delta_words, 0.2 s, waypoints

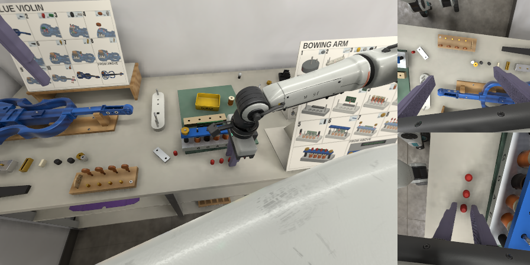R 115 491 254, -1 100 0, -13 0 99, 30. L -357 165 227, 0 100 0, -93 0 -37, 128. Base. Head -22 53. Camera 511, 0 80 60, 100 0 0

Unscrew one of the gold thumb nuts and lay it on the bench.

R right 1 up 32 away 1 cw 2 open 11 L right 0 B500500500
